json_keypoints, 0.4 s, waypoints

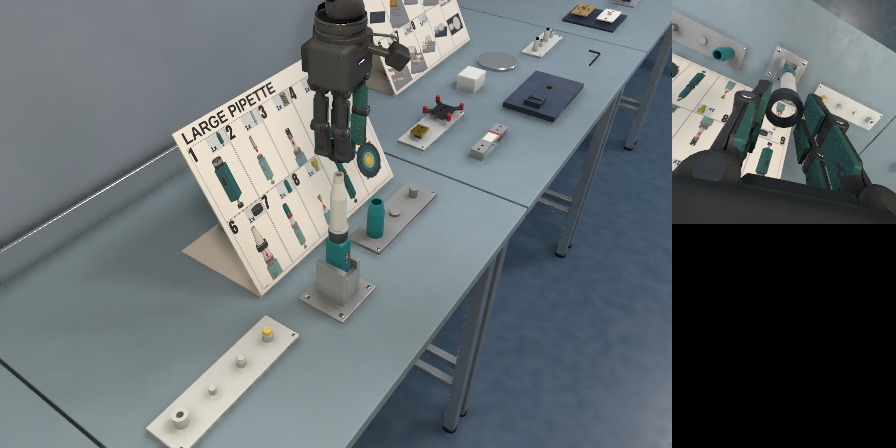R 818 -214 1105, 0 0 -100, -13 99 0, 36. Camera 418 377 1554, 43 -63 -65, -82 -57 0
{"arm": {"points": [817.9, -213.6, 1225.1, 821.3, -241.4, 1105.2, 813.9, -186.3, 1105.1]}}

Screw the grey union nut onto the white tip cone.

{"arm": {"points": [818.0, -205.6, 1145.7, 822.1, -230.6, 1025.8, 813.4, -181.3, 1025.7]}}
